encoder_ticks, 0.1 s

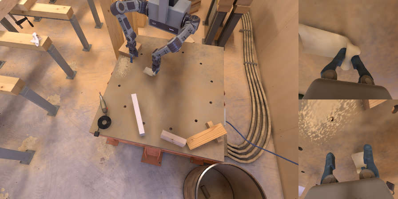R joints 118 16 29 119 33 -3 -86, 317 -167 680, 0 1 -100, -100 8 0, 72. L joints 93 -3 41 98 39 3 8, 295 50 588, 0 -3 -100, 1 100 -3, 7. Torso joints 328. Base. Camera 1091 440 1766, -39 -23 -89, -49 87 -1
3387,2226,2382,3401,2419,2018,1069,72,3104,2010,2511,3162,2492,2088,2137,7,328,0,0,2048

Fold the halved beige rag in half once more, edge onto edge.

3387,2226,2381,3401,2419,2019,1069,72,3129,1956,2553,3141,2539,2040,2182,6,328,0,0,2048
